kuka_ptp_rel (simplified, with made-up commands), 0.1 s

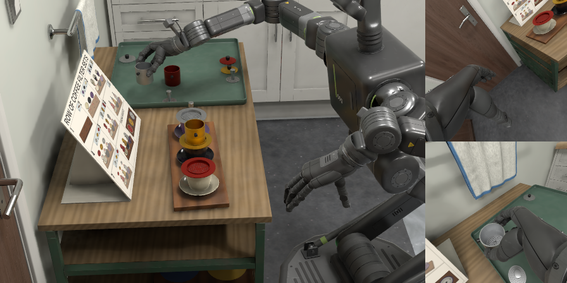R joints 100 80 -96 99 39 -52 126, 597 -514 130, 67 23 -71, 33 -95 0, 52, tips 16 9 124, 24 76 125, 6 76 125, -10 43 56, -22 42 51. L joints 68 112 -37 120 114 -67 -4, 352 421 243, 0 0 -100, -94 34 0, 96, tips 15 12 123, 21 -106 124, 4 -106 125, -13 -107 122, -28 -104 102. Torso joints 178. Base. Camera 790 1391 1099, -18 -81 -56, -97 23 -2

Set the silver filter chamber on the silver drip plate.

R: PTP_REL {A1 -0.03, A2 0.05, A3 -0.02, A4 -0.08, A5 0.05, A6 0.15, A7 -0.04}
R: GRIP(37.1)
L: PTP_REL {A1 -0.04, A2 -0.02, A3 0.17, A4 0.12, A5 -0.06, A6 -0.06, A7 0.18}
SET_base({forward 5.3, left 24.4, turn_left -2.01})
